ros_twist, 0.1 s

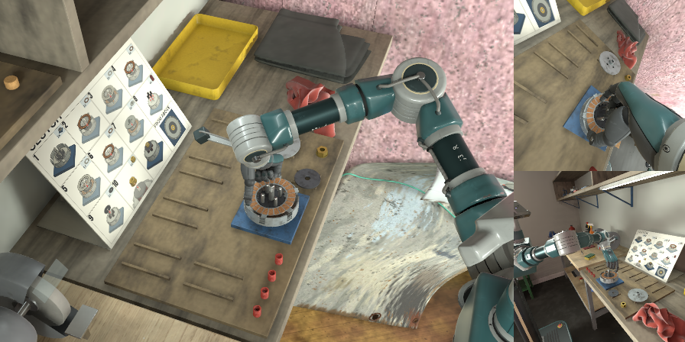R 555 -305 99, -2 20 -98, 5 -98 -20, 45, tips 13 6 122, 15 88 123, 6 44 74, -10 41 66, -22 39 60. Base. Camera 246 503 1084, 24 -64 -73, -94 -35 0

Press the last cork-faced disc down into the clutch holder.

twist: {linear: {x: -0.006, y: -0.003, z: -0.037}, angular: {x: 0.00, y: 0.00, z: 0.00}}
gripper: {position: 0.045}
thumb: {thumb_x: 0.000, thumb_y: 0.000, thumb_z: 0.000}
index: {index_x: 0.000, index_y: 0.000, index_z: 0.000}
middle: {middle_x: 0.000, middle_y: 0.000, middle_z: 0.000}
ring: {ring_x: 0.000, ring_y: 0.000, ring_z: 0.000}
little: {little_x: 0.000, little_y: 0.000, little_z: 0.000}
cmd_vel: {linear: {x: 0.000, y: 0.000}, angular: {z: 0.00}}
